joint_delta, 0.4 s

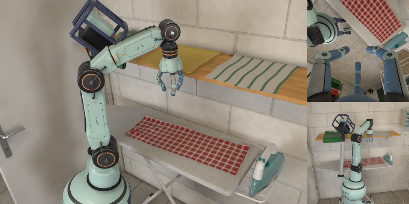R joints -5 -16 78 -1 108 34, 284 19 1303, 0 0 -100, 87 -49 0, 48, tips 0 -32 146, 28 16 147, -28 16 147. Torso joints 193. Camera 116 -1027 1866, 7 86 -50, 99 -12 -7

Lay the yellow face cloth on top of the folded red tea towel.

R499503511501496502501t500500500i500500499m500500500 T541
